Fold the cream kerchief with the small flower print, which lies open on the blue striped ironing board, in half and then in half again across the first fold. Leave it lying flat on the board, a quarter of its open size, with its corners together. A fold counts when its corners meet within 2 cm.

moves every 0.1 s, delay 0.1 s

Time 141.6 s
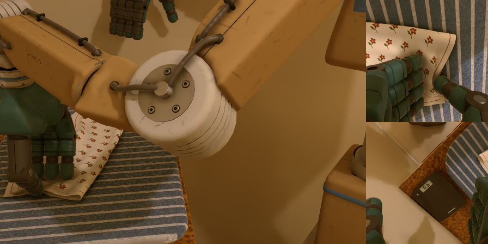C527 R478559521501600500437501422156t500404681i543593684m514593684r486593684l457593684e556513500 L435597398500600501498501400016t500525680i543484684m514484684r486484684l457484684e502542348

L503504503i500505500m500505500r500505500l500505500
L503503503t500495500i500505500m500505500r500505500l500505500
L503503503t500496500i500505500m500505500r500505500l500505500
L503503502t500496500i500505500m500505500r500505500l500505500
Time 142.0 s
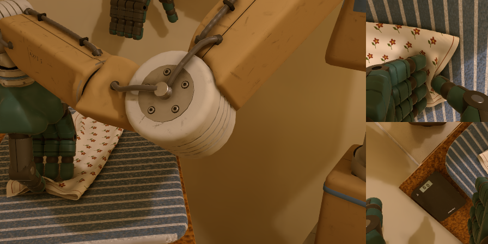C527 R478559521501600500437501422156t500404681i543593684m514593684r486593684l457593684e556513500 L435597399500600501498501400006t500521680i543490683m514490683r486490683l457490683e502542349

Lt500496500i500505500m500505500r500505500l500505500
Lt500496500i500505500m500505500r500505500l500505500
Lt500496500
Lt500496500
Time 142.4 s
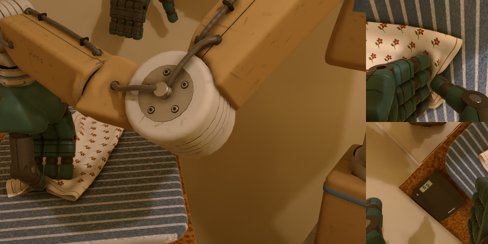C527 R478559521501600500437501422156t500404681i543593684m514593684r486593684l457593684e556513500 L435597399500600502498502400000t500519680i543495684m514495684r486495684l457495684e502542350

Lt500496498
Lt500486494i500506497m500506497r500506497l500506497
Lt500478490i500510496m500510496r500510496l500510496
L503501500500500500500t500476488i500510495m500510495r500510495l500510495
L503497501499500500500
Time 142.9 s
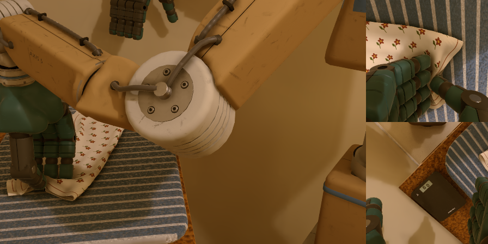C527 R478559521501600500437501422156t500404681i543593684m514593684r486593684l457593684e556513500 L435598400500600502497502400000t500518680i543496683m514496683r486496683l457496683e502542350

L503492504
L503488506t500477489
L503485508
L503485508
